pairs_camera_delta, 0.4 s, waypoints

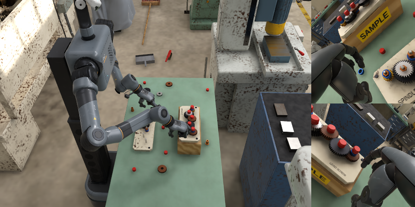R 130 171 1525, 5 71 70, 100 -6 -1, 43, tips 17 6 120, 27 87 121, 6 44 75, -13 40 67. L -45 27 1778, 6 71 70, -98 -10 18, 18, tips 17 -22 108, 26 -70 109, 6 -44 72, -13 -40 65. Base. Camera 1358, -5 -71 -70

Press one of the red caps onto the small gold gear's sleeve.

R: position x=+0 y=-1 z=+0 rotation rx=+0.0 ry=-0.1 rz=+0.1 grip=+1 thumb thumb_x=+0 thumb_y=+0 thumb_z=+0 index index_x=+0 index_y=+0 index_z=+0 middle middle_x=+0 middle_y=+0 middle_z=+0 ring ring_x=+0 ring_y=+0 ring_z=+0 | L: position x=+7 y=-77 z=+70 rotation rx=-0.3 ry=-7.5 rz=-7.0 grip=-1 thumb thumb_x=+0 thumb_y=+1 thumb_z=+0 index index_x=-1 index_y=+0 index_z=+0 middle middle_x=+0 middle_y=+1 middle_z=+3 ring ring_x=+0 ring_y=+0 ring_z=+1 | base forward=+0 left=+0 turn_left=+0.0
